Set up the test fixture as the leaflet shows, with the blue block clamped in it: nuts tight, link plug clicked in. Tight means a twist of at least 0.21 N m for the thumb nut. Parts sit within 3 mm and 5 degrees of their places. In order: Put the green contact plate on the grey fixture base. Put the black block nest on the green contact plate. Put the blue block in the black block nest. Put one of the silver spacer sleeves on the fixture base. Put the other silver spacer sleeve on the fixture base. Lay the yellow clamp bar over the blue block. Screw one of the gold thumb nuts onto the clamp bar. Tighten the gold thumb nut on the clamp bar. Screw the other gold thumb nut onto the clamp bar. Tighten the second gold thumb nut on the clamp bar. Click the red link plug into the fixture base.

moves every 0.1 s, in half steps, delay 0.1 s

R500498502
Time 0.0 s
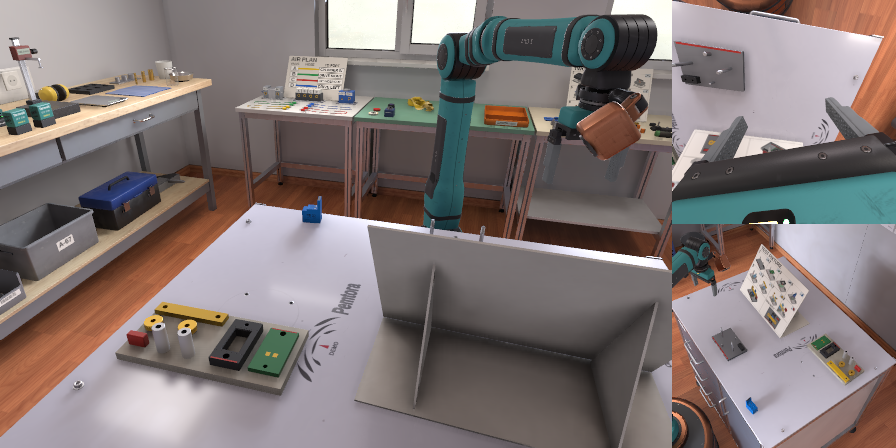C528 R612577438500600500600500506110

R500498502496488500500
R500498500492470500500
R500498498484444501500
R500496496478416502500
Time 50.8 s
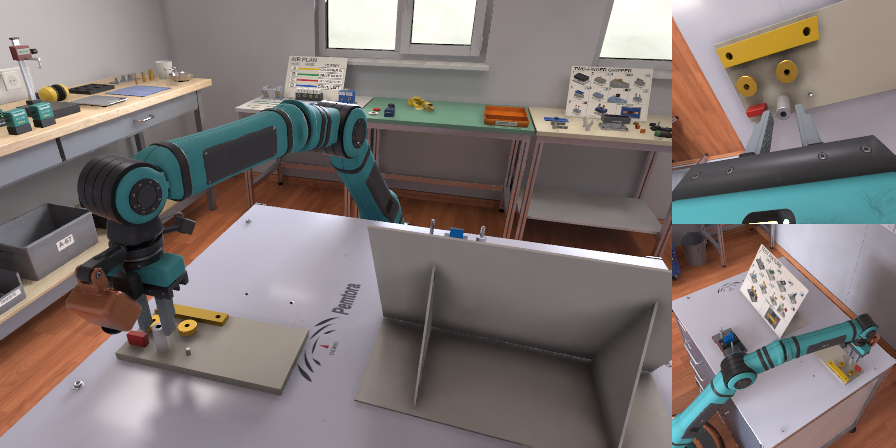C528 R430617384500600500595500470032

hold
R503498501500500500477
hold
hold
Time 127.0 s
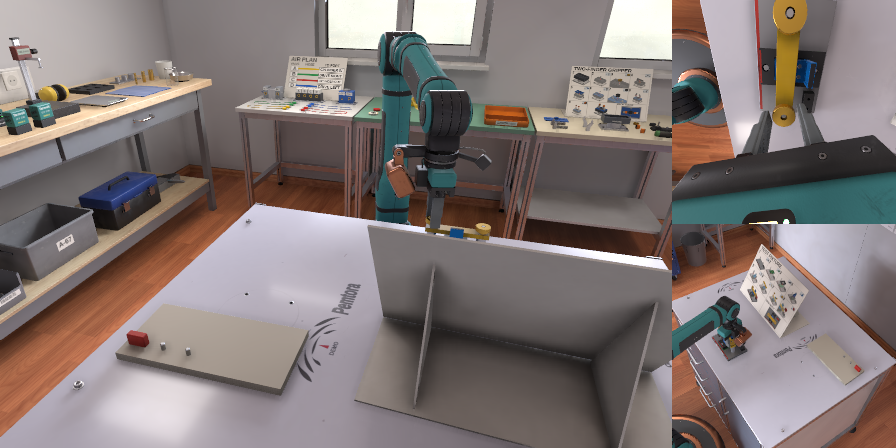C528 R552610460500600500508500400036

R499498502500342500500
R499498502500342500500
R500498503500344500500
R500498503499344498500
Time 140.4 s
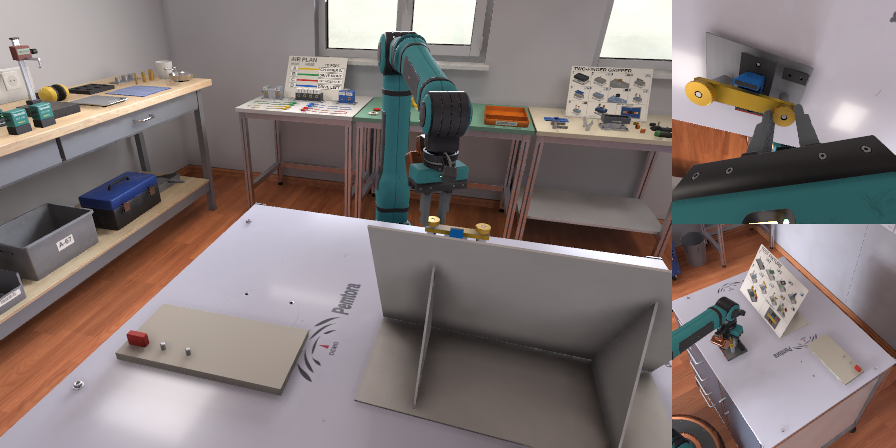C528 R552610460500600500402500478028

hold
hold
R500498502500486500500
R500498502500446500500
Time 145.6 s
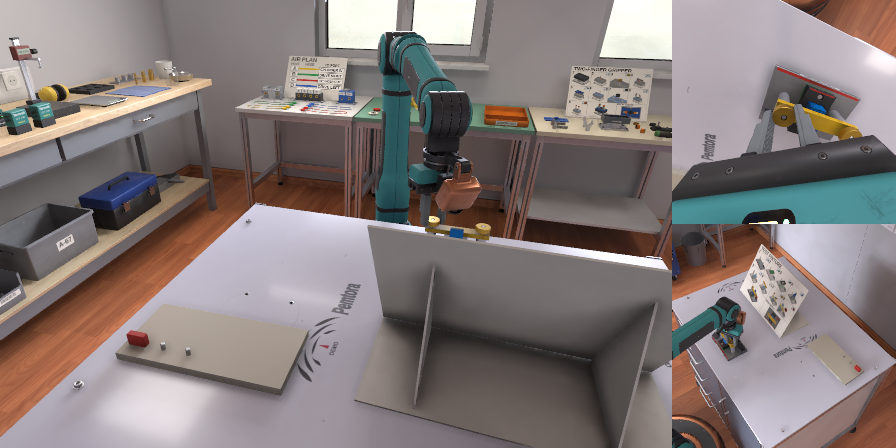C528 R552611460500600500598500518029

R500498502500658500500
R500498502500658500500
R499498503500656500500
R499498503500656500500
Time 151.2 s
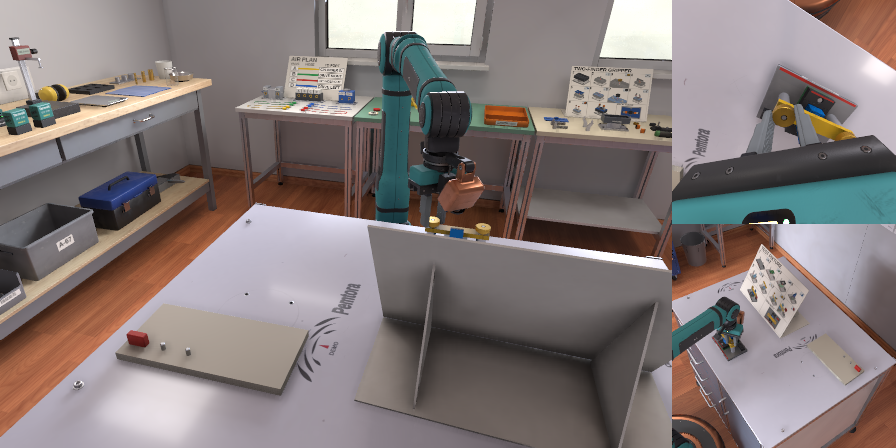C528 R552611460500600500596500526029

R500498502500656500500
R500498502500658500500
R500498502500656500500
R499498503500658500500
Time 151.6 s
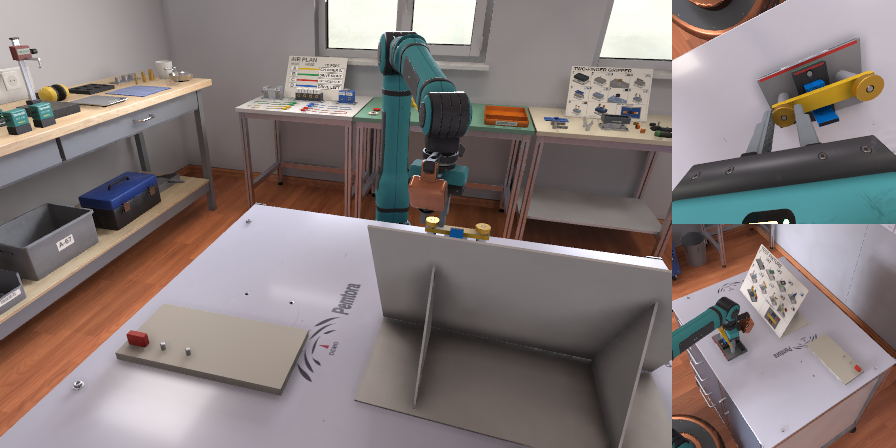C528 R552611460500600500585500448029

R498498501500656500500
R499498502500656500500
R499498502500656500500
R499498502500658500500
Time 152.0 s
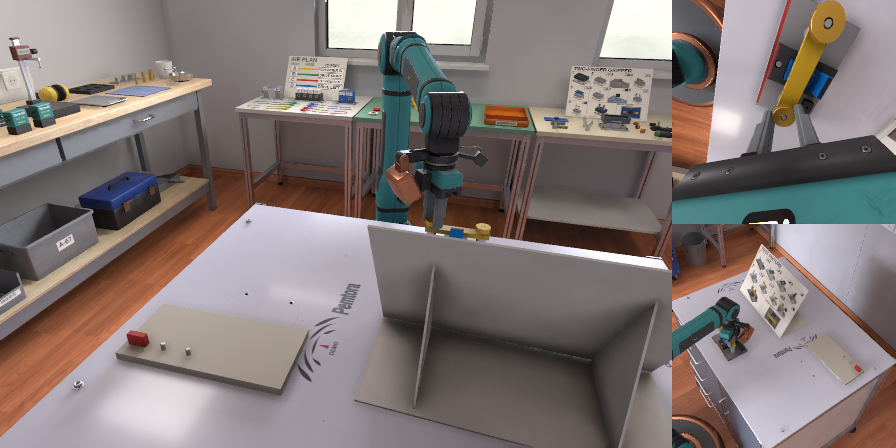C528 R552611460500600500520500402029

R500498502500654500500
R500498502500632500500
R501498502500604500500
R501498502500566500500
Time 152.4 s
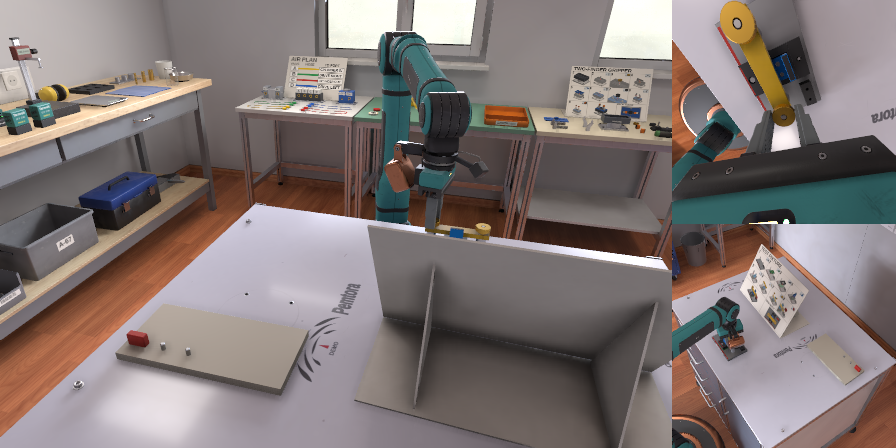C528 R552611460500600500447500415030

hold
hold
hold
hold
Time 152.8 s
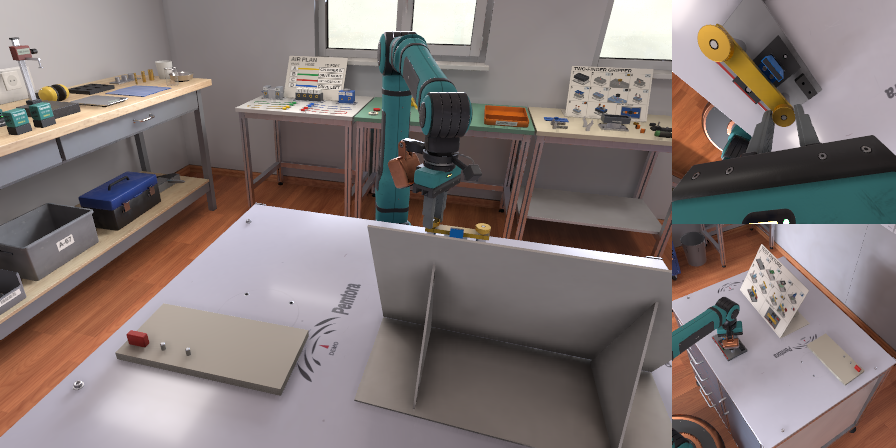C528 R552611460500600500431500428029

hold
R500498503500522500500
R500498503500540500500
R500498503500548500500
R500498503500542500500
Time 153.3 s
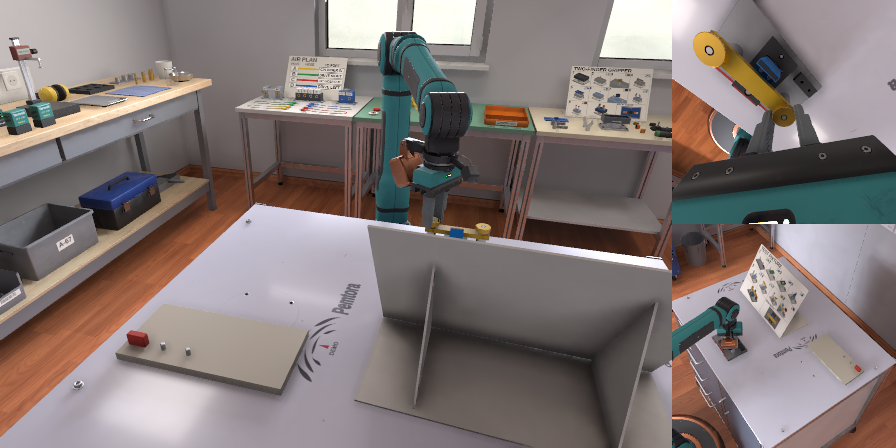C528 R552611460500600500424500436029

R500498503500530500500
hold
hold
hold
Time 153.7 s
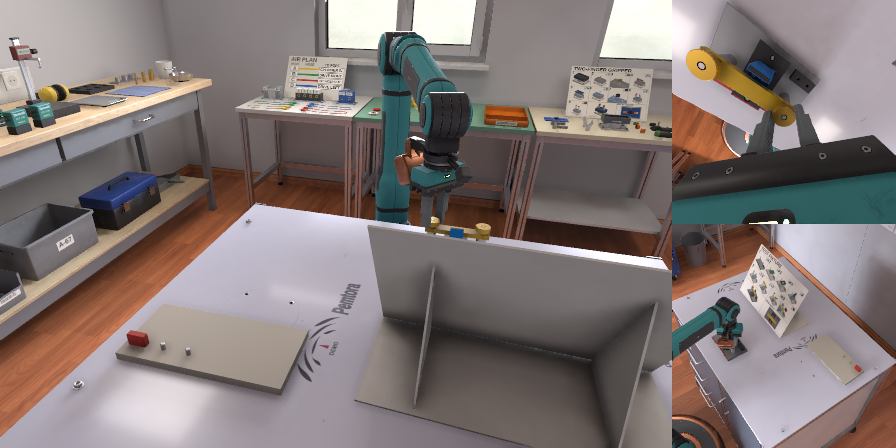C528 R552611460500600500415500448029

hold
R499498502500502500510
R499498502500502500507
hold
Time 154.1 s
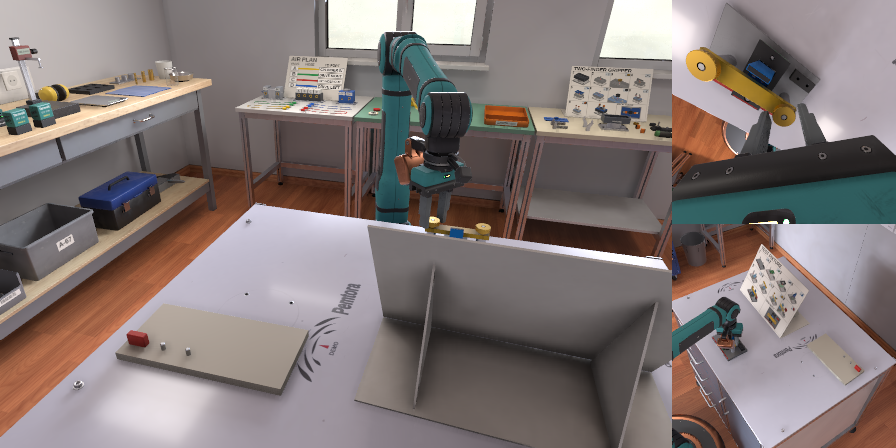C528 R552611460500600500414500448039

hold
R501496503500492500500
R501496503500454500500
R501498503500408500500
R501498503500370500500
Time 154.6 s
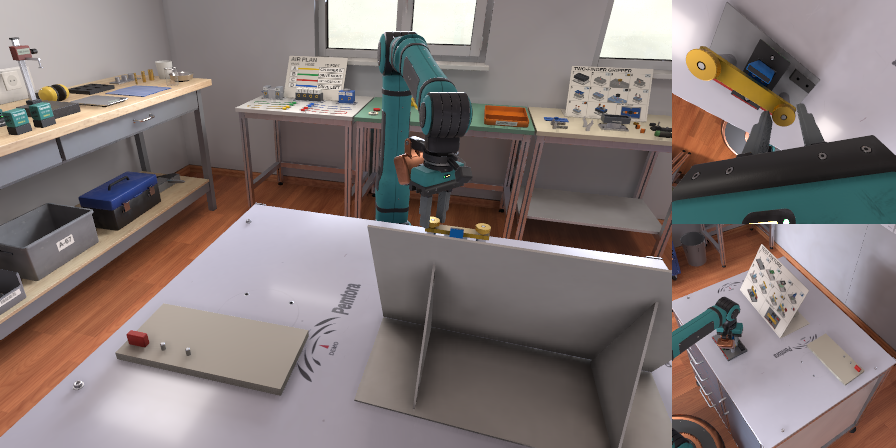C528 R552611460500600500417500445036

R499498502500354500500
R501498502500366500500
R501498502500392500483
R501498502500428500500
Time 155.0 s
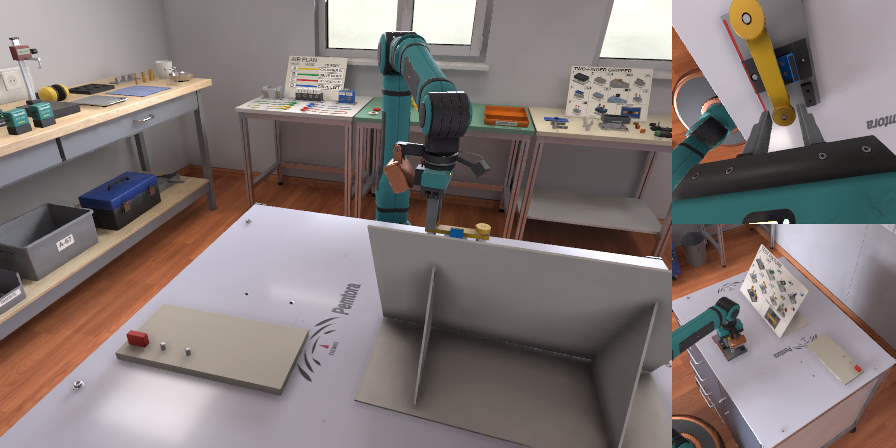C528 R552611460500600500470500405036

hold
hold
R500498502500496500500
R500498502500526500500
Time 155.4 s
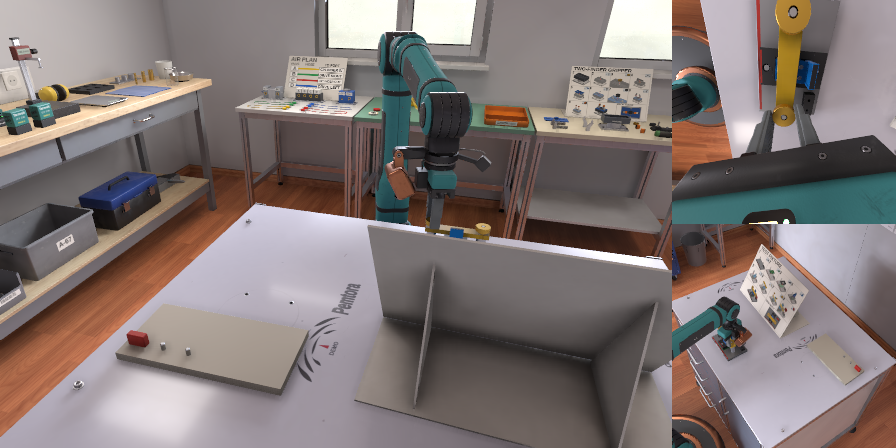C528 R552611460500600500500500400029

R500498502500560500500
R500498502500576500500
R500498502500574500500
R500498502500550500500
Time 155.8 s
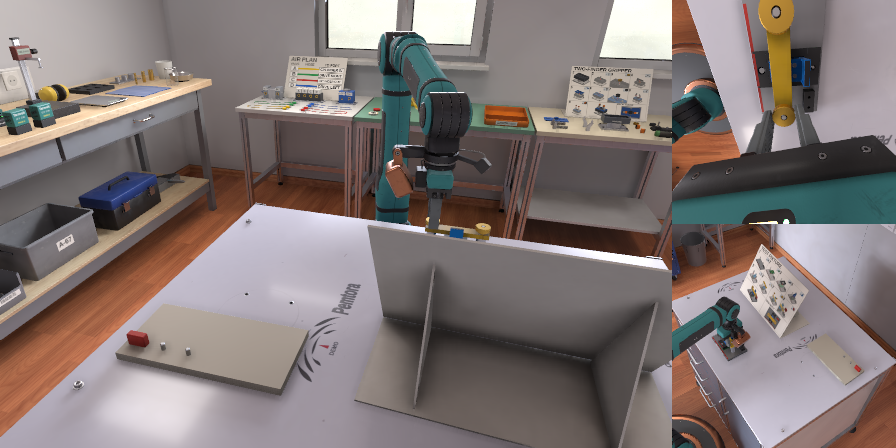C528 R552611460500600500480500402029

R499498502500528500500
hold
R499498503
hold
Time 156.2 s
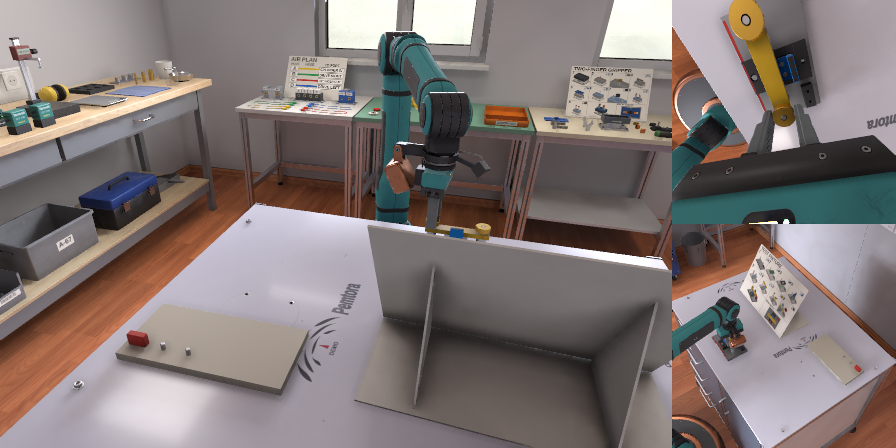C528 R552611460500600500461500408028

hold
R499498503500502500510
R499498503500502500508
hold
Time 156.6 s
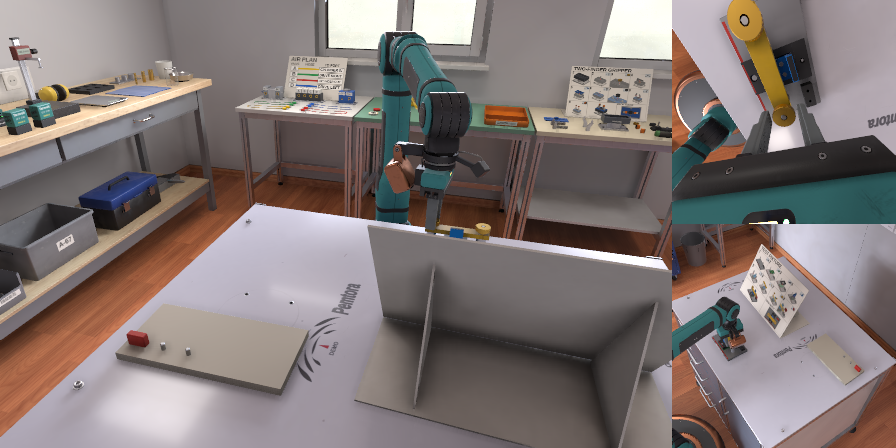C528 R552611460500600500460500408038

hold
hold
hold
R493472499500498500507
R481450491500494500500
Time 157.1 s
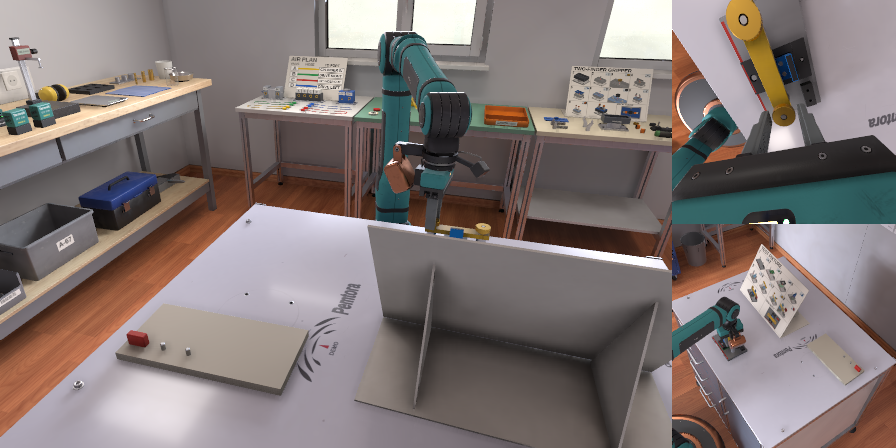C528 R552611460500600500459500409037

R446440472500480500500
R406448449500466500500
R370468430500452500500
R348482419498444501500
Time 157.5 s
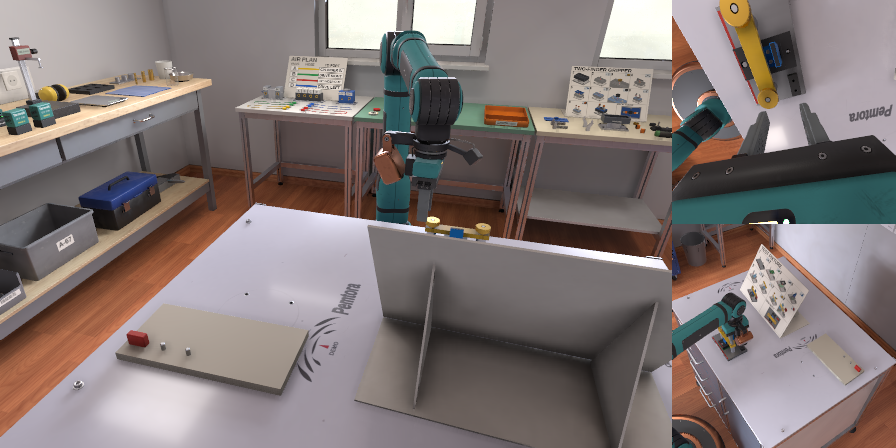C528 R544603455500600500469500405043

R338492414498440501500
R332496411498438500500
R329498411498438502500
R330500410500436502500
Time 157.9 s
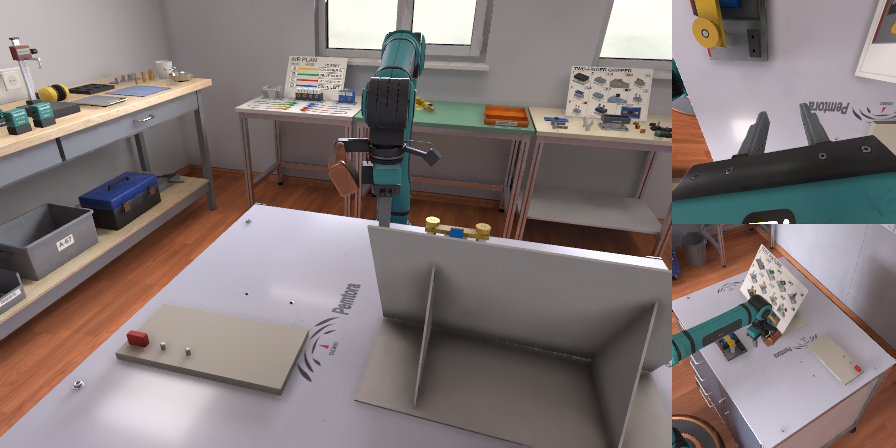C528 R520602442501600500499500400043

R329500410500436502500
R329498410500436502500
R331498410498438502500
R330498411498438501500
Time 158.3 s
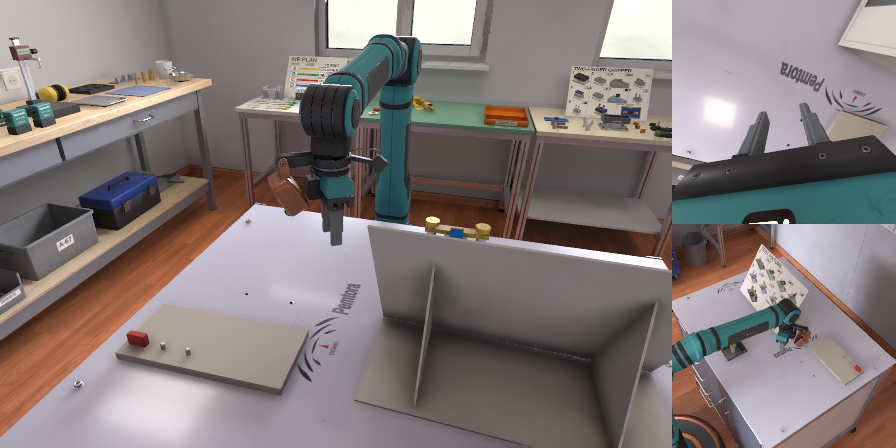C528 R495602428501600501532500405043

R331500410497438501500
R330500410499438502500
R331500409499438502500
R332498409499438502500
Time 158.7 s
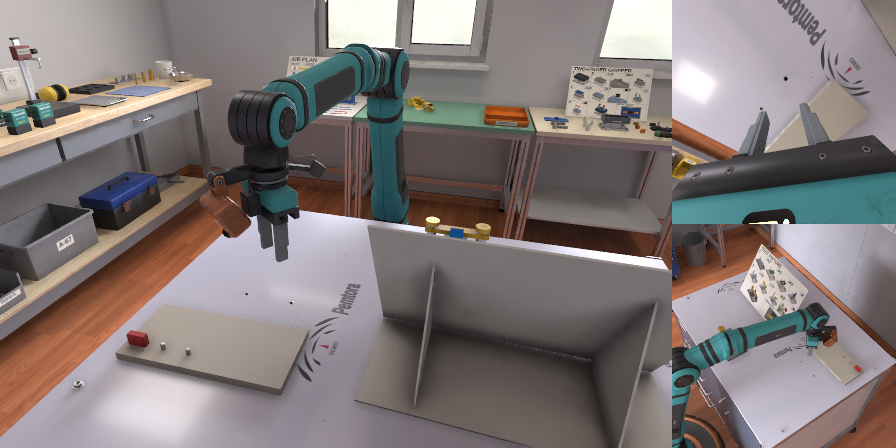C528 R469602414501600500560500420043

R331498410499438502500
R332500409499438501500
R333504410498438501500
R340512412500438503500
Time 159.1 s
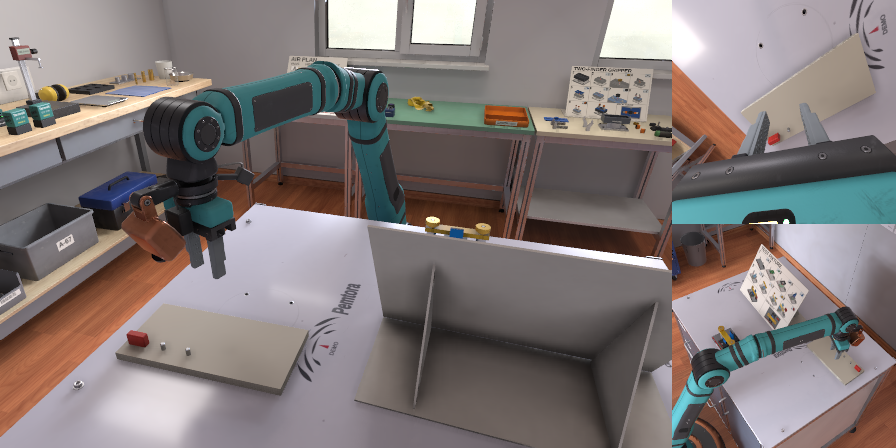C528 R444602401501600500583499444043

R359538425499446503500
R387566439501456502500
R426580459500472500500
R460578478
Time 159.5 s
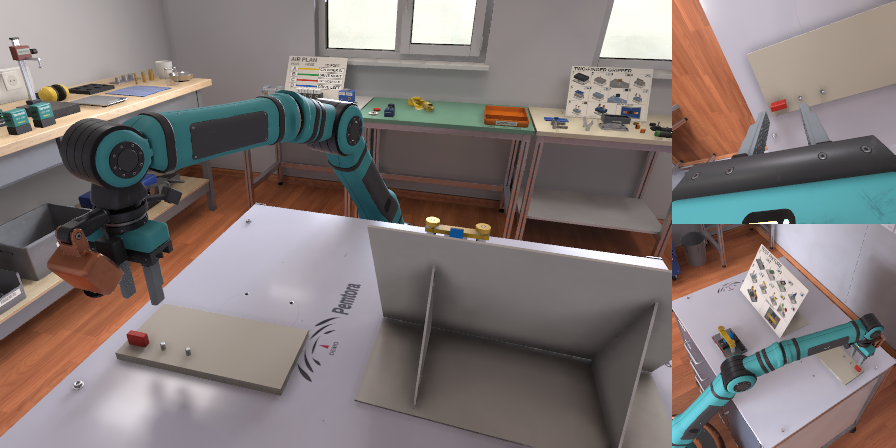C528 R423608389500600500595500469043

R484554490
R498528499499498502500
hold
hold
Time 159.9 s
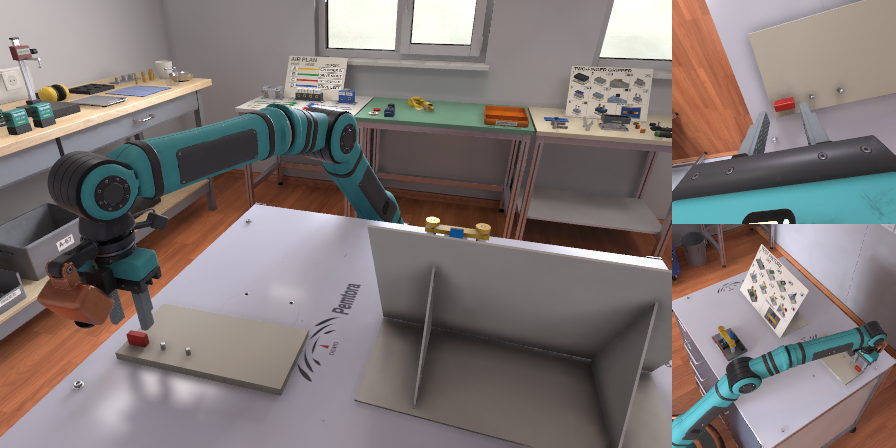C528 R419616387500600500596500473043

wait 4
R504496501
hold
hold
R504518501
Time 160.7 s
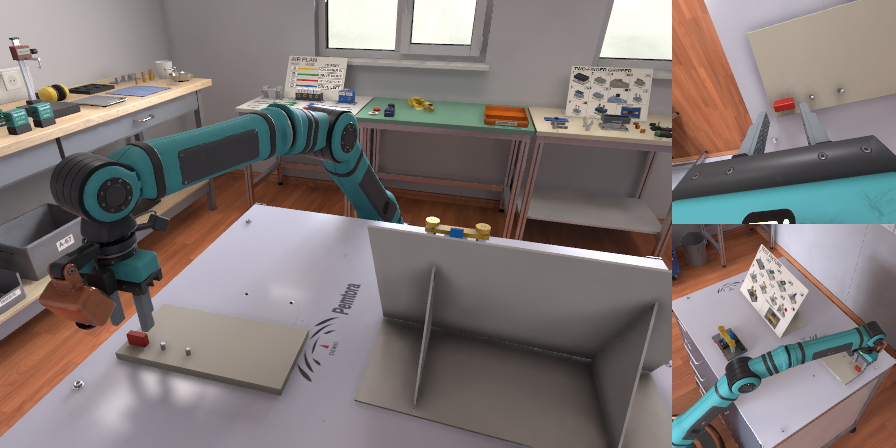C528 R419617387500600500596500473043

R504538501
R504550501
R502548501
R502530501
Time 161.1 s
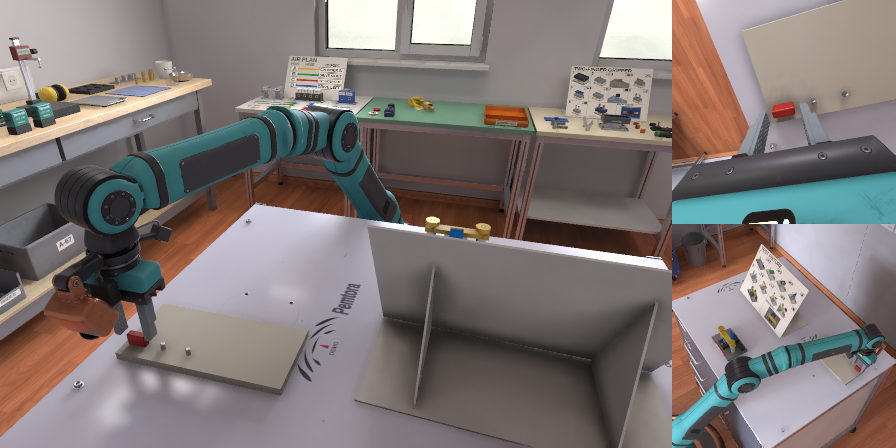C528 R420622387500600500596500473043

hold
R502504501
R502500501500500500477
R502498501
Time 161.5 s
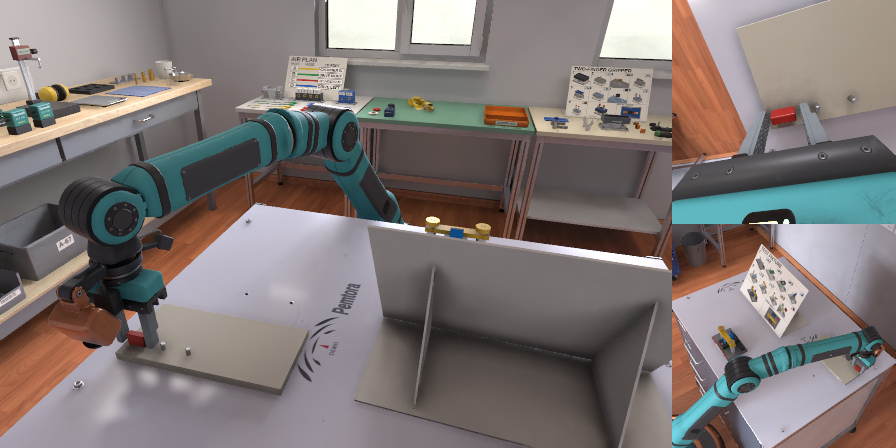C528 R419625387500600500596500473043

hold
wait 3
R502468501
R502434501
R507390504
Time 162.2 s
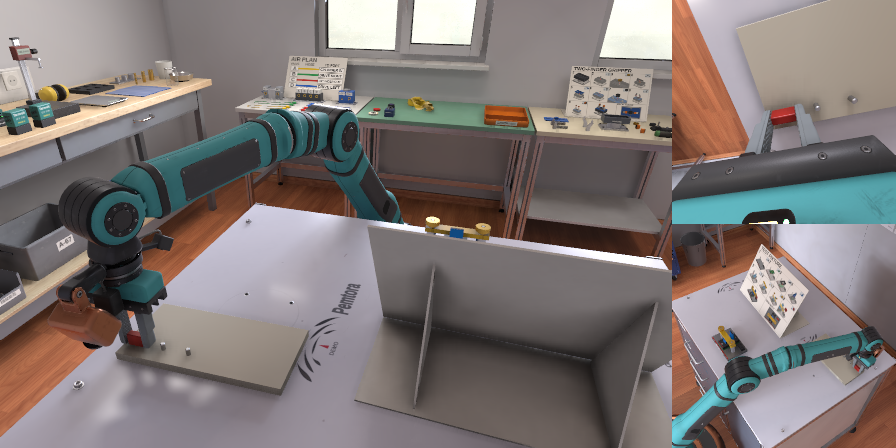C528 R419625387500600500596500473031

R517362508
R548364524
R582384541
R621420561500502500500
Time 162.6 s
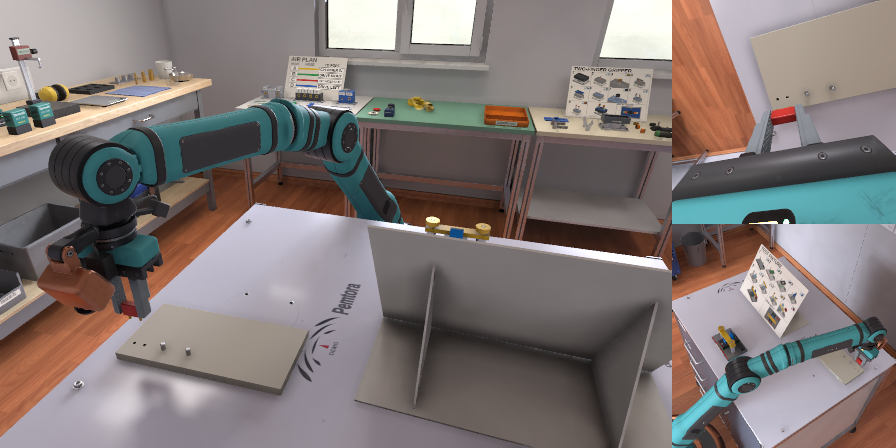C528 R421608388500600500596500473031

R650454574
R665478582
R673492585
R673496587
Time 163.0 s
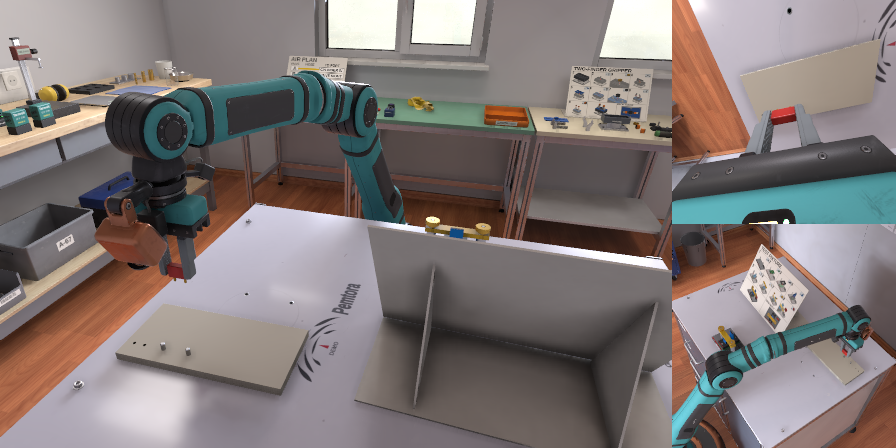C528 R441598397500600500596500472031

R675498586
R673498587
R676496588499502498500
R673496587
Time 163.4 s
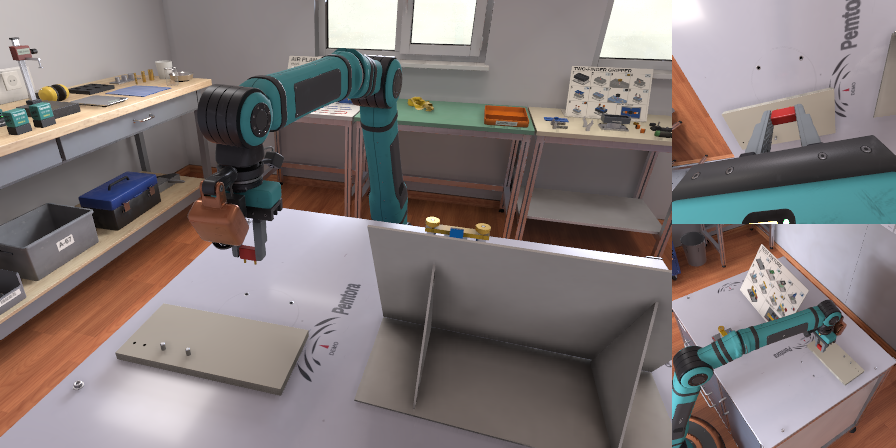C528 R466598410499600500596501472031

R674496588
R674498588
R675498587
R675498587502502499500
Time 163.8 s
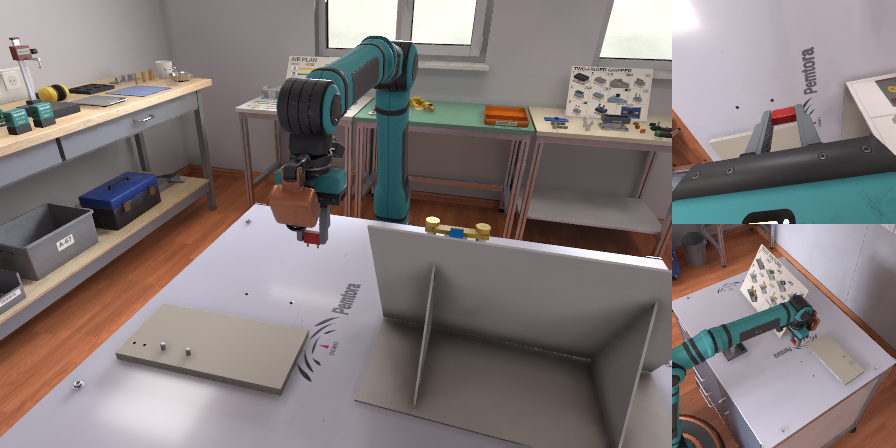C528 R493598423500600500596500471031

R672496586
R672496586
R671498586
R666506584
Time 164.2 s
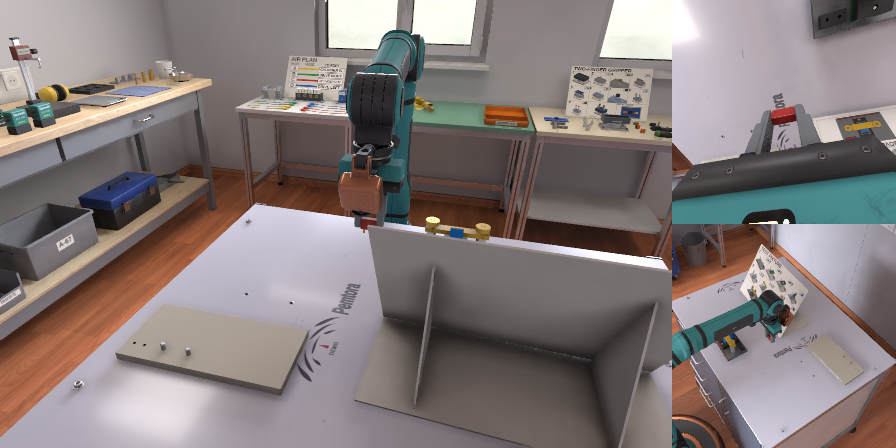C528 R519598435499600500596501470031

R655518580499502498500
R620546561
R582572541
R543586522
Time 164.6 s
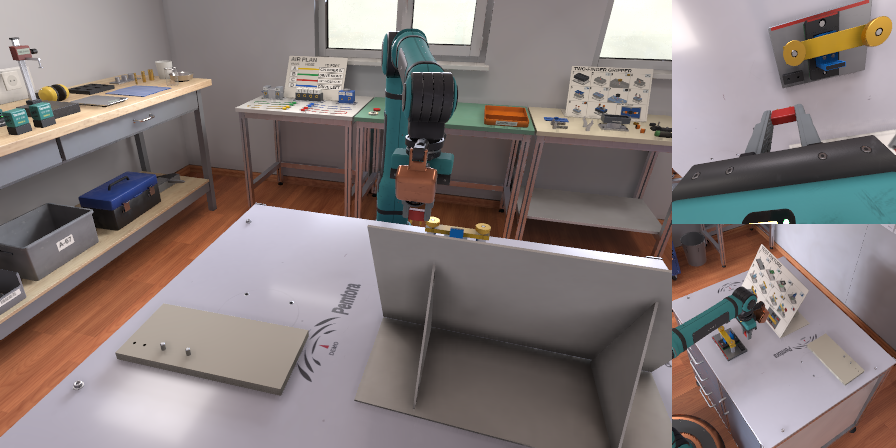C528 R542601447499600500595501470031

R520582510
R508558504
hold
hold
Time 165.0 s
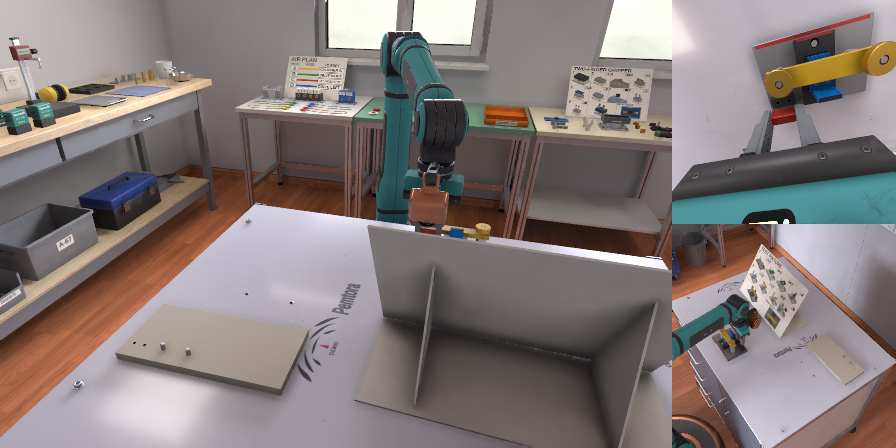C528 R548613450500600500595500469031

R499500503
hold
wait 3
R497498503
hold
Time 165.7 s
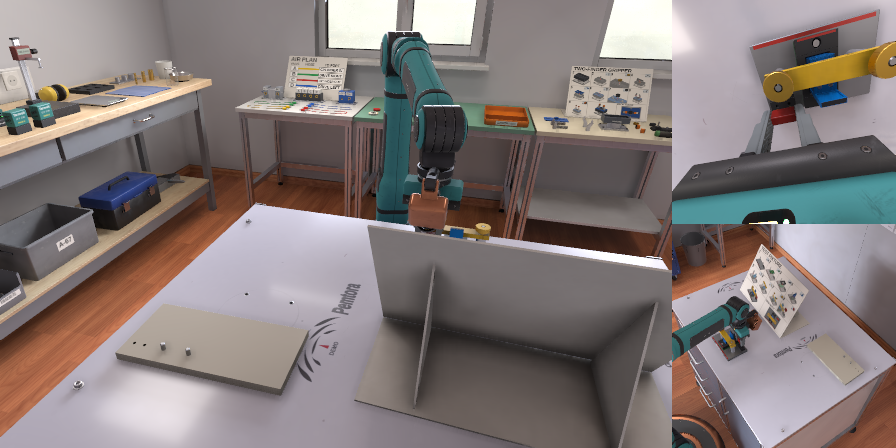C528 R548615450500600500595500469031

hold
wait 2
R500508500
R498516501
R498522501
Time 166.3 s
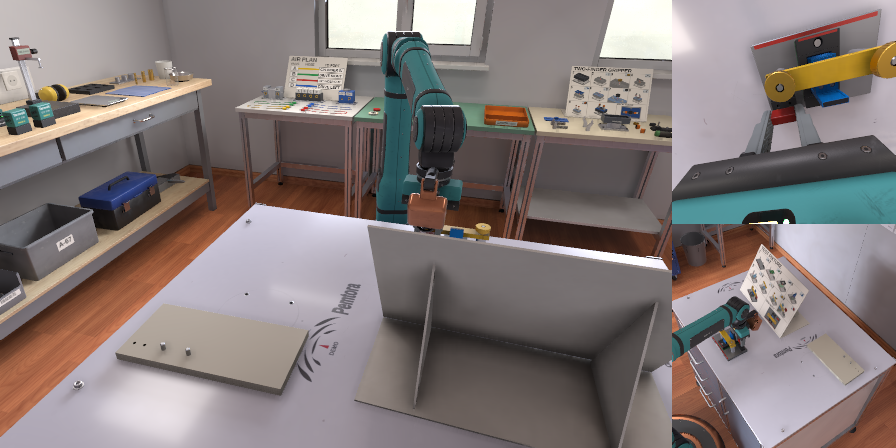C528 R547615450500600500595500469031

R499522503
R501520502
R501518502
R501518502
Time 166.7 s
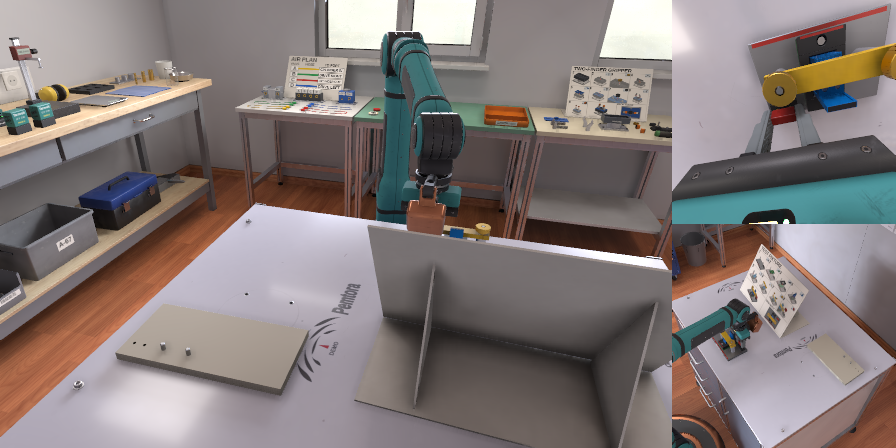C528 R547619450500600500595500469031

R501520502
R499518503
R499520503
hold
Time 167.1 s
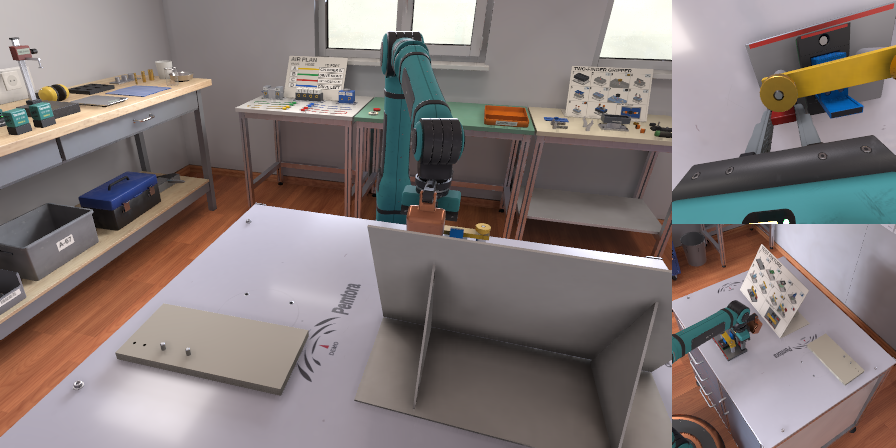C528 R547621450500600500595500469031

hold
hold
R499510503
R499502503
R499498503
R499494503
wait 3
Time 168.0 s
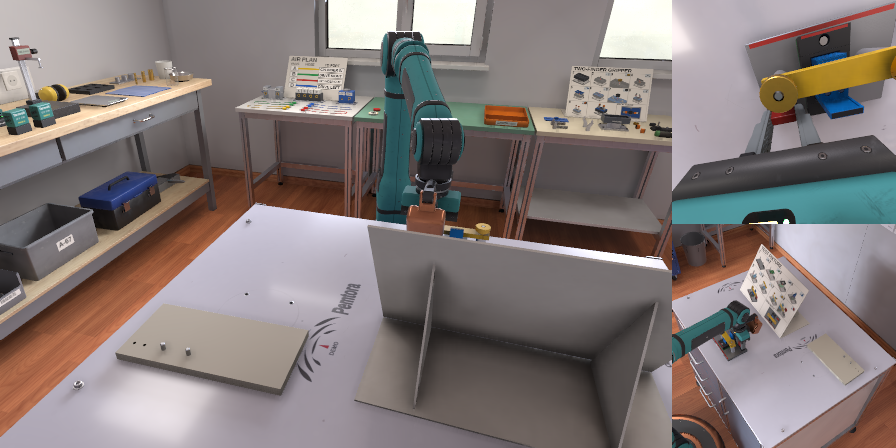C528 R547621450500600500595500469031

R499494503500500500510
R499494503500500500507
hold
R501496502
R501494502
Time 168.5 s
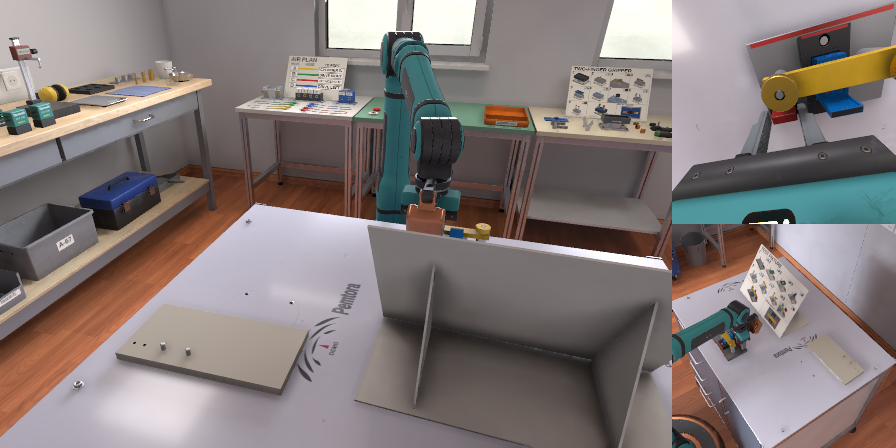C528 R547620450500600500595500469038

R501476502
R501452502
R501418502
R501392502
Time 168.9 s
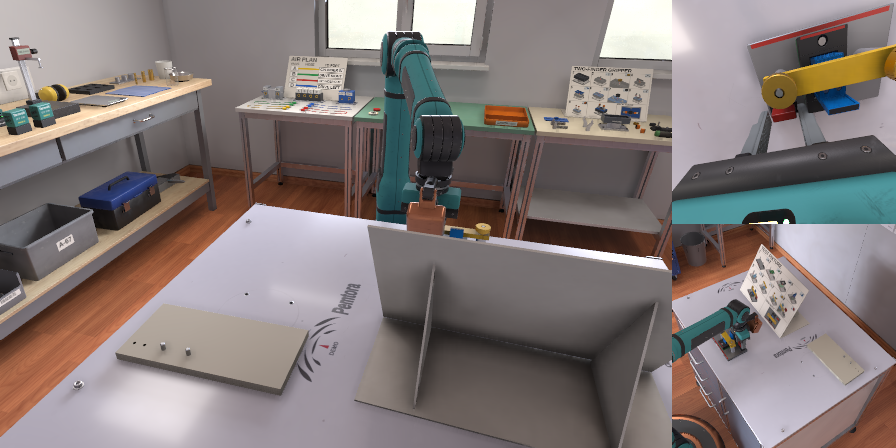C528 R547618450500600500595500469038

R499376503
R499374503
R499392503
R501416502
